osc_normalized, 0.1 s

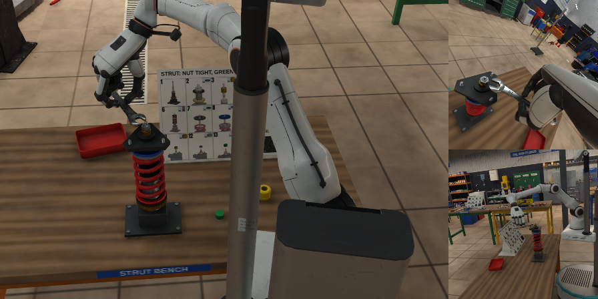R 417 526 1034, -7 -1 -100, -67 74 3, 3, tips 25 49 155, 26 84 157, 9 64 90, -14 61 80, -31 59 73. Base. Camera -742 116 1861, 77 9 -63, 13 -99 2

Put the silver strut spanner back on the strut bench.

[0.013, -0.003, 0.054, 0.000, 0.000, 0.000, 1.00, 0.000, 0.000, 0.000, 0.000, 0.000, 0.000, 0.000, 0.000, 0.000, 0.000, 0.000, 0.000, 0.000, 0.000, 0.000, 0.000, 0.000, 0.000]
